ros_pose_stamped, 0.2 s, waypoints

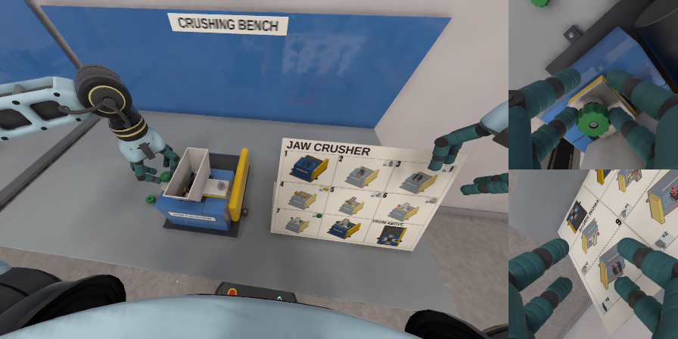R 332 -332 314, 0 -1 -100, 87 49 0, 36, tips 19 -26 131, 19 26 131, -19 26 131, -19 -26 131. L 379 280 182, 0 0 -100, 73 -69 0, 19, tips 19 18 131, 19 -17 131, -19 -20 132, -19 21 132. Camera 127 7 549, 60 5 -80, 9 -100 0
right_pose: {position: {x: 0.3317, y: -0.3317, z: 0.3142}, orientation: {x: 0.503, y: 0.864, z: -0.004, w: 0.002}}
right_gripper: {position: 0.0365}
right_thumb: {thumb_x: 0.0185, thumb_y: -0.0262, thumb_z: 0.1308}
right_index: {index_x: 0.0186, index_y: 0.0264, index_z: 0.1311}
right_middle: {middle_x: -0.0186, middle_y: 0.0262, middle_z: 0.1311}
right_ring: {ring_x: -0.0186, ring_y: -0.0264, ring_z: 0.1311}
left_pose: {position: {x: 0.3791, y: 0.2800, z: 0.1822}, orientation: {x: 0.918, y: 0.397, z: -0.002, w: 0.001}}
left_gripper: {position: 0.0190}
left_thumb: {thumb_x: 0.0186, thumb_y: 0.0178, thumb_z: 0.1310}
left_index: {index_x: 0.0186, index_y: -0.0174, index_z: 0.1308}
left_middle: {middle_x: -0.0186, middle_y: -0.0196, middle_z: 0.1317}
left_ring: {ring_x: -0.0186, ring_y: 0.0206, ring_z: 0.1318}

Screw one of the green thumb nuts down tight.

right_pose: {position: {x: 0.3314, y: -0.3318, z: 0.3143}, orientation: {x: 0.503, y: 0.865, z: -0.004, w: 0.002}}
right_gripper: {position: 0.0368}
right_thumb: {thumb_x: 0.0185, thumb_y: -0.0262, thumb_z: 0.1316}
right_index: {index_x: 0.0186, index_y: 0.0263, index_z: 0.1311}
right_middle: {middle_x: -0.0186, middle_y: 0.0264, middle_z: 0.1312}
right_ring: {ring_x: -0.0186, ring_y: -0.0258, ring_z: 0.1312}
left_pose: {position: {x: 0.3782, y: 0.2798, z: 0.1821}, orientation: {x: 0.918, y: 0.396, z: -0.002, w: 0.001}}
left_gripper: {position: 0.0194}
left_thumb: {thumb_x: 0.0186, thumb_y: 0.0180, thumb_z: 0.1311}
left_index: {index_x: 0.0186, index_y: -0.0177, index_z: 0.1309}
left_middle: {middle_x: -0.0186, middle_y: -0.0107, middle_z: 0.1288}
left_ring: {ring_x: -0.0186, ring_y: 0.0096, ring_z: 0.1288}
